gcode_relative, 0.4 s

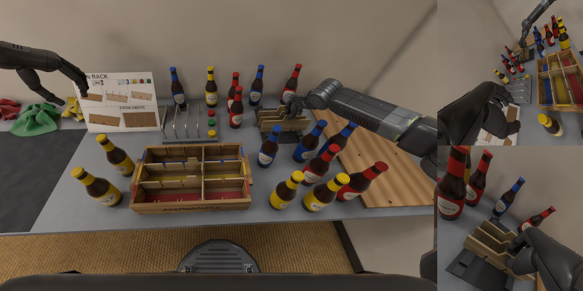R 616 -296 914, 4 0 -100, 100 5 4, 0, tips 15 39 124, 21 54 126, 4 55 125, -12 49 122, -28 51 109. L 443 380 1144, 5 -7 -100, -57 82 -9, 40, tips 15 -19 125, 21 -74 125, 4 -74 126, -13 -75 122, -28 -76 110. Base. Head 0 52. Camera 76 1 1415, 61 0 -79, 0 -100 0

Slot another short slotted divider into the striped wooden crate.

T1 G91 G1 X-0.1 Y0.0 Z46.5 A0.0 B0.0 C0.0 S0.0
T2 G91 G1 X0.0 Y0.0 Z0.0 A0.0 B0.0 C0.0 S40.2
